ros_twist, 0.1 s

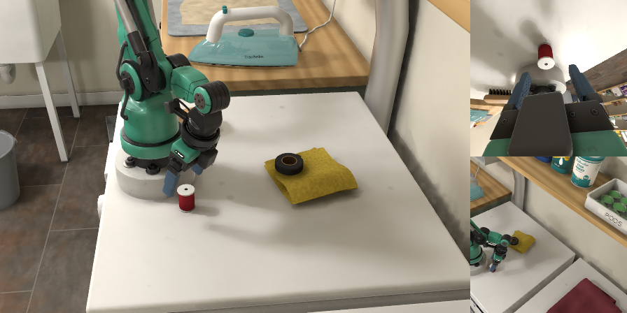R 52 -98 917, -25 23 -94, -66 -75 0, 63. Camera 59 -775 1428, 9 82 -57, 99 -11 1

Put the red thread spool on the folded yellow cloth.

twist: {linear: {x: -0.001, y: -0.001, z: -0.080}, angular: {x: -0.01, y: -0.09, z: -0.17}}
gripper: {position: 0.048}
